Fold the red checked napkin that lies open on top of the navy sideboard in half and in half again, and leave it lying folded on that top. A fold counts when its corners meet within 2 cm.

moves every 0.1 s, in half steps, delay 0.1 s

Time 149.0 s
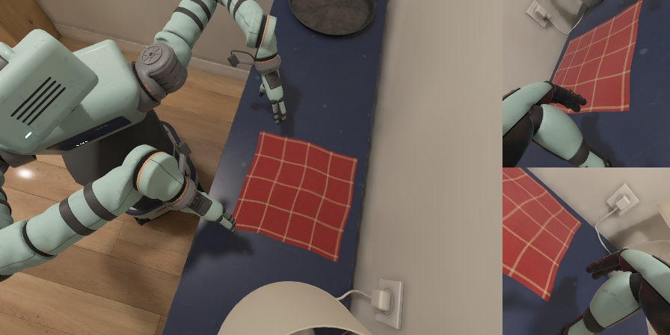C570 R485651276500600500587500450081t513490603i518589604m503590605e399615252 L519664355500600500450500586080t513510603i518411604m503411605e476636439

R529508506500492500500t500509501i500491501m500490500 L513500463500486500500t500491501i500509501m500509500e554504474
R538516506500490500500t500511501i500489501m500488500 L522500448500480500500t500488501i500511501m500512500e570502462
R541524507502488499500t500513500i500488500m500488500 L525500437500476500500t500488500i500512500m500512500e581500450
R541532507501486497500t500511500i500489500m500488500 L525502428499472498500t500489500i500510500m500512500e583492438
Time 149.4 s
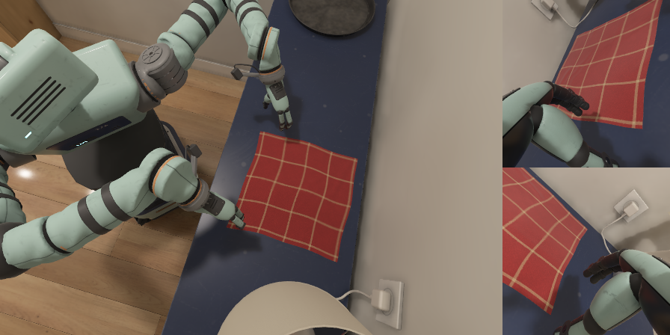C570 R492654277499600500589501455067t513500605i518579606m503579605e403619254 L523665346499600500440499580066t513500605i518422606m503421605e485637435

R537538507499486498500t500511500i500489500m500488500 L526504425499466498500t500489500i500511500m500512500e582486430
R527542505499488498500t500507500i500489500m500489500 L526508430499464498500t500489500i500511500m500511500e573480425
R520542504499488498500t500512499i500495499m500497499 L523510438499464498500t500489499i500505499m500503499e560480427
R513538505499490498500t500501500i500498500m500499500 L519512451499464498500t500500499i500502500m500501500
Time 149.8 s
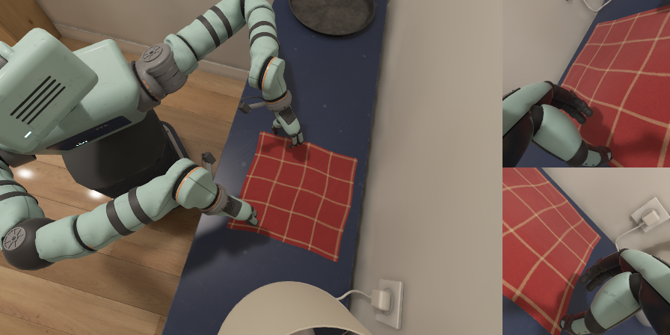C570 R500663278499600500594501465041t513512605i518565606m504565605e409626258 L530667330499600500422499563039t513487605i518435606m504435605e502634421

R510534502502492499500t500503500i500499500m500498500 L515514462499466498500t500501500i500501500m500501500
R505526502502494499500t501513497i500489498m500493499 L508512474499472498500t501485497i500512498m500507499
R501520502499496498500t500501500i500498500m500498500 L503510483499478498500t500499500i500502500m500502500e520494464
R499512503 L501504493t500491499i500506499m500504500e514504478
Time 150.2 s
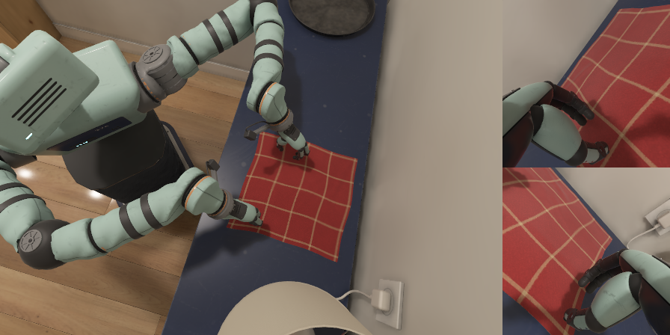C570 R502670278500600500595500470026t513521603i518558604m504561605e410632258 L533670322499600500410500543026t513479603i518442604m504438605e509629409

R498502501500498500500 L499498498500496500500t499506501i500495501m500499501
Ri500502500
Rt500499500 Lm500498500
hold
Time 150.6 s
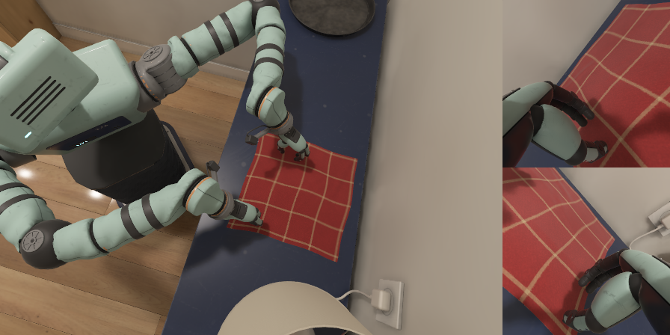C570 R503671279500600500596500471034t513516604i518562605m503563605e410633258 L534671322499600500408500539031t512482604i518438605m504438605e511630407

R496498502
L496494502
L495492503
hold
hold
